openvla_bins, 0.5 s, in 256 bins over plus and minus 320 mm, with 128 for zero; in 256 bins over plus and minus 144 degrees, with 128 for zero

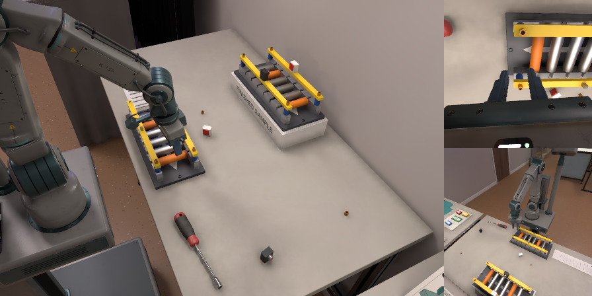R -132 -4 990, 7 62 78, -51 -65 56, 30. Base. Camera 843, 1 -69 -72

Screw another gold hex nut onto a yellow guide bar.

183 115 107 132 120 102 70 128 128 128
